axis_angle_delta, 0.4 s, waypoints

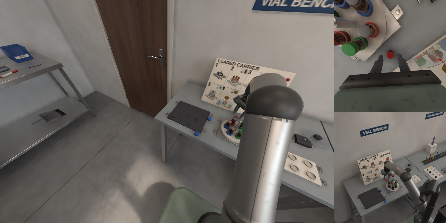R 630 43 37, 0 0 -100, 62 78 0, 40. Base. Camera 2 190 557, 60 35 -72, 50 -86 0

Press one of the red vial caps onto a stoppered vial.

position: -0.1 0.2 0.0
base: 0.0 0.0 0.0
